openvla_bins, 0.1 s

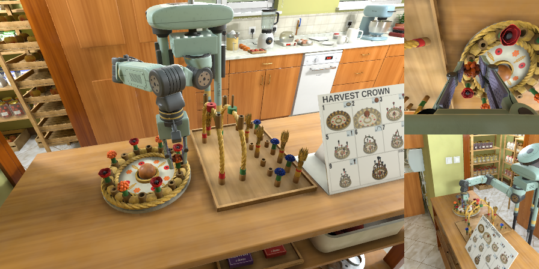R -76 75 661, 4 84 54, -97 15 -17, 30. Base. Camera 522, -4 -84 -54

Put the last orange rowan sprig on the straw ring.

128 130 129 128 128 128 57 128 128 128
